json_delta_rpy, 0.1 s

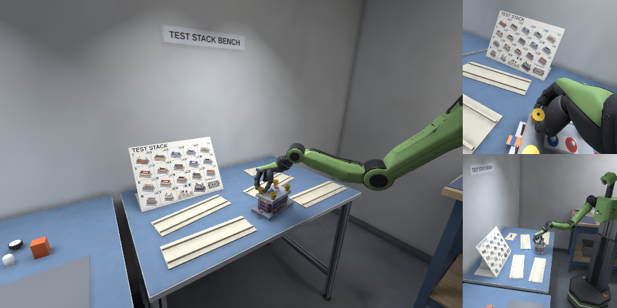R 691 -218 112, 18 27 -95, 83 -56 0, 19, tips 8 29 123, 24 63 126, 5 63 125, -10 43 56. Base. Camera 539 613 559, 32 -89 -32, -94 -34 1

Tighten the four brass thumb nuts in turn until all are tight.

{"arm": {"grip": 0.25, "thumb": {"thumb_x": 0.0, "thumb_y": -1.5, "thumb_z": 0.0}, "index": {"index_x": 0.1, "index_y": 1.7, "index_z": 0.1}, "middle": {"middle_x": -0.2, "middle_y": 1.8, "middle_z": 0.1}}}
